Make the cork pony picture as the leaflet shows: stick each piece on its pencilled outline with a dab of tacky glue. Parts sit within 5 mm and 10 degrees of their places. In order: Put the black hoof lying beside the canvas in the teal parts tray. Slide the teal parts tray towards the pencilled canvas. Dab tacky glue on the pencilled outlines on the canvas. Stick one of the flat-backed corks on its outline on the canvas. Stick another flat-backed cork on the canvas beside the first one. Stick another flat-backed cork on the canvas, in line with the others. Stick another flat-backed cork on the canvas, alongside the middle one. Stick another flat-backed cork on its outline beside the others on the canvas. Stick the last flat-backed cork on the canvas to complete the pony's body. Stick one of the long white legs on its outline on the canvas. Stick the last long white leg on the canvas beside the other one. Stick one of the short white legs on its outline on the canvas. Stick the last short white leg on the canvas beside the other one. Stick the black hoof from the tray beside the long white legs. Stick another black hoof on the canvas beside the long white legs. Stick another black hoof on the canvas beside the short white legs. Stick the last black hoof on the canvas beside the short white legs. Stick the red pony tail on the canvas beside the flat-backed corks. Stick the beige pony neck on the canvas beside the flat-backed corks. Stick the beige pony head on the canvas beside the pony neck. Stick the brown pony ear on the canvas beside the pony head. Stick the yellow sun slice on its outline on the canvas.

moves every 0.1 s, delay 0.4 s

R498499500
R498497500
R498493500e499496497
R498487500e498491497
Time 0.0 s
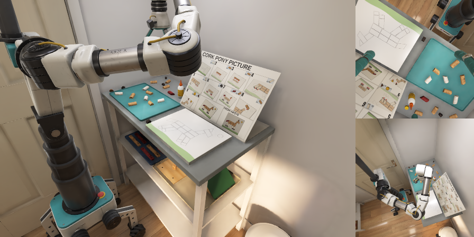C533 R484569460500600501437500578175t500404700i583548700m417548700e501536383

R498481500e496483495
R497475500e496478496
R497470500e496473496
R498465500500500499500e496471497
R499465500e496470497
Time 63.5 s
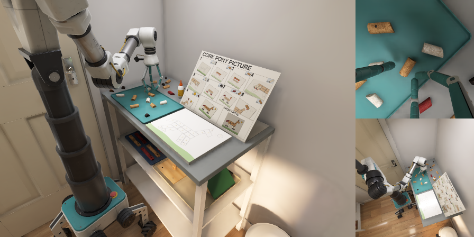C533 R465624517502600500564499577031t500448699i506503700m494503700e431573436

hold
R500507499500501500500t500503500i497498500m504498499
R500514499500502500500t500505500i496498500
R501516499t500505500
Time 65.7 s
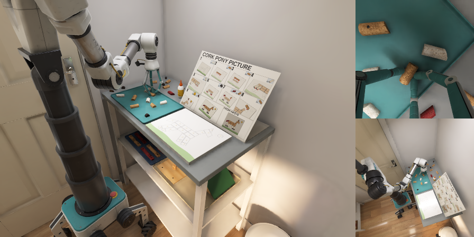C533 R465630517501600500566499575012t500471699i504501700m495501700e431573435

Rt500506499i489495496m511495496e526502491
Rt500505499i490495496m510496496e542501485
Rt500504499i492496497m509497497e552498483
Rt500503499m508497497e557494484
Ri493497498e559490486
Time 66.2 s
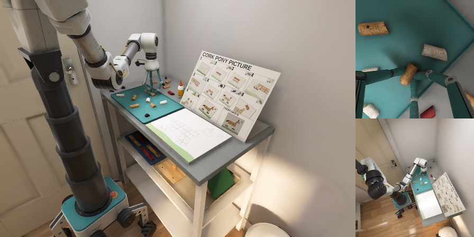C533 R465630517501600500566499575012t500472699i504501699m495501699e434574434

Rt500503500m507498498e559485488
Re559480491
Re558475493
Ri494498498m507498498e557470496
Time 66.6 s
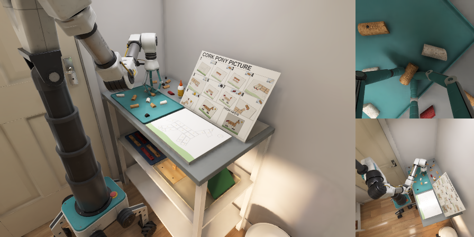C533 R465630517501600500566499575012t500471699i504501699m495501699e450573429

Re555466499
R499500499e550464502
R499496498e539469502
R500491496e528477500
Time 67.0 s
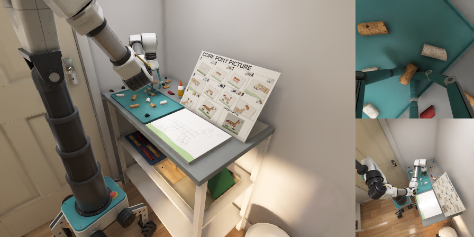C533 R465630518502600500566499576013t500470699i504500700m495501700e468566427

R503483488m506498498e522486491
R508476478
R516474462500501501500
R523475447500502500500
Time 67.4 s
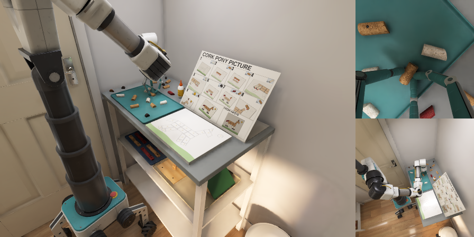C533 R465630517501600500566499575013t500470699i504501700m495501700e479558427

R529478433500504500500
R532480425500505500500
R534482421499506500500e527485422
R534485420499506500500e521484419
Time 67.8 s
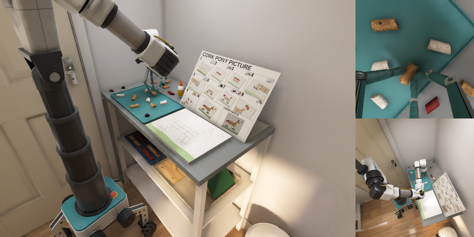C533 R469623510501600500566499575013t500470699i504501700m495501700e489554418

R535488419499506500500e516481417
R535492418499506500500e511476415
R536497418499507500500e509468415
R535501420499507500500
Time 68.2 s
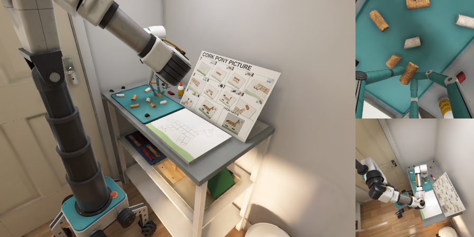C533 R479617487501600501570499571013t500470699i504501700m495501700e497551394

R534505422499506500500
R533505426499506500500
R530505432
R526505440499503500500
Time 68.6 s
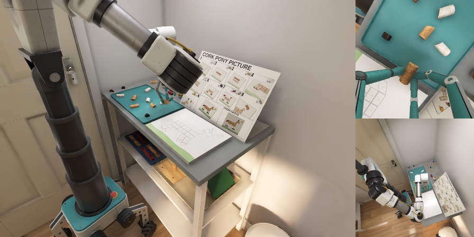C533 R491615461501600501575499566013t500471699i504501700m495501700e501542367

R521506451500502500500
R516508462
R509509476
R504509487
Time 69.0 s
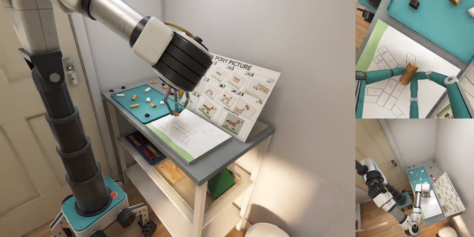C533 R502617438500600500579500562013t500471699i504501700m495501700e500528346

hold
hold
hold
hold
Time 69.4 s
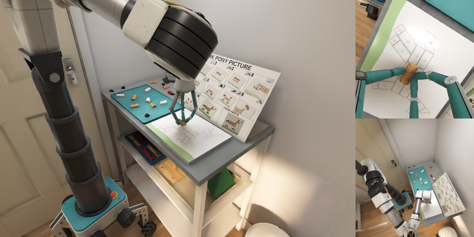C533 R507620426500600500580500561013t500471699i504501700m495501700e500521340

R499508500500501499500t500504499i492496497m508497497
R499515501t500509498i487494494m513494494
R499517501i486493494m514494494
R499513501t500509498
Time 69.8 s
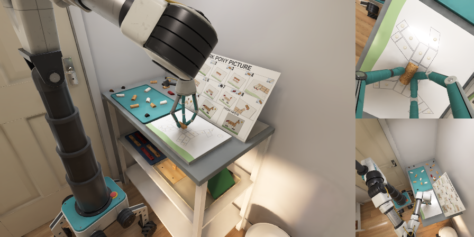C533 R507622425500600500580500561013t500471699i504501700m495501700e499521339

R499507501
R499503500
Rm514493494
hold
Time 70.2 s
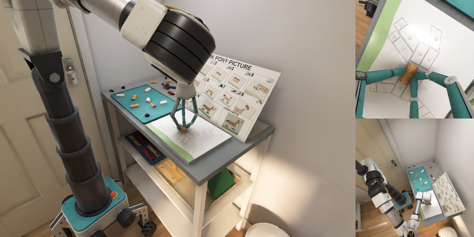C533 R508626425501600500580499560012t500472699i504501700m495501700e499524340

hold
Rt500494501i502502500m499502500
Rt500493501
Rt500493501
Rt500495500
Rt500495500i500501500
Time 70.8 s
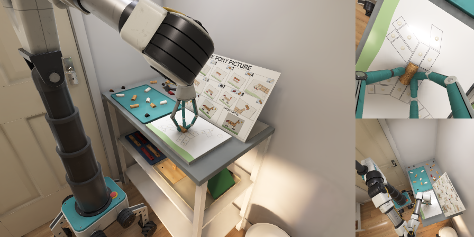C533 R508627425501600500580499560011t500472699i504501700m495501700e498524340

hold
Rt500496499
Rm501502500
Rt500497499
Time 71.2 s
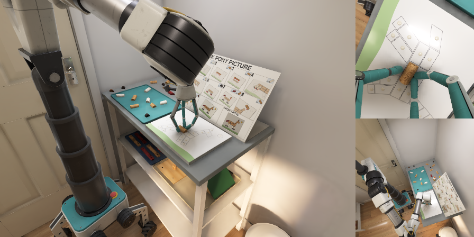C533 R508627425501600500580499560019t500465700i506502700m494502699e499524340

hold
Rt500499500m501502500
Ri499501500
Rt500500501
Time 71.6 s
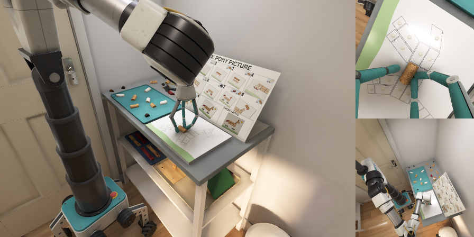C533 R508627425501600500580499560023t500459699i506503699m494503699e498524340

Ri499502501
R500497501i499501500m501500500
R501492503i500501500m501500501
R499485506m500499500
R493478510500499500500
R481477518500496500500i499499500
R466480529500490500500
R452484540500481500500
